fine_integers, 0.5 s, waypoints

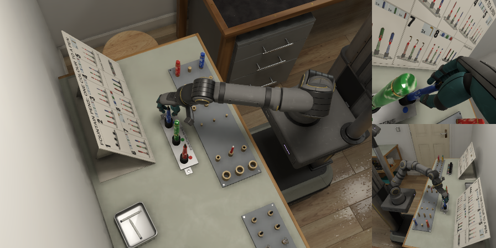R 561 -92 964, -1 1 -100, 69 -72 -1, 21, tips 13 23 105, 18 56 106, 4 56 105. Base. Camera 776 476 2148, -19 -39 -90, -92 38 3
56149,-9218,96387,-29035,-11647,116,2097,1312,2257,10466,1785,5611,10568,363,5617,10522,0,0,0

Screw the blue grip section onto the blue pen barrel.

56073,-9403,96387,-19415,-24661,50,2116,1327,2248,10467,1784,5617,10566,390,5606,10521,18,29,9
